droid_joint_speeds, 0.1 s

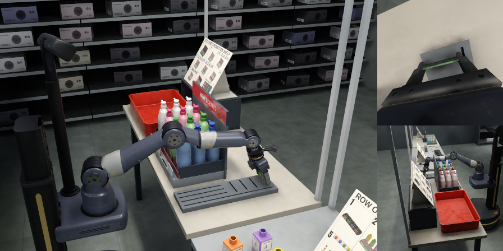R joints 10 70 22 4 68 -11, 796 -110 824, 35 1 -94, 2 -100 -1, 79. Torso joints 372. Base. Camera 19 -1450 1799, 27 86 -43, 95 -30 -1

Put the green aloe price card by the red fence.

[0.00, -0.06, -0.11, -0.01, 0.17, 0.02, 0.39, 0.001, 0.000, 0.000, 0.00]
